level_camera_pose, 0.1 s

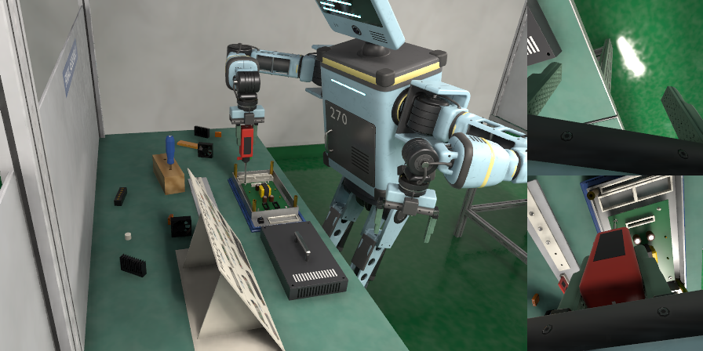R -25 612 1416, 1 100 0, 97 -1 24, 42. L 380 622 919, 0 100 -1, 97 0 -24, 110. Base. Camera 806, 3 46 89, 100 -6 0
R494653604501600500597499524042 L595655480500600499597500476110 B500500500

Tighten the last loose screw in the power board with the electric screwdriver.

R494654604502600500597499524032
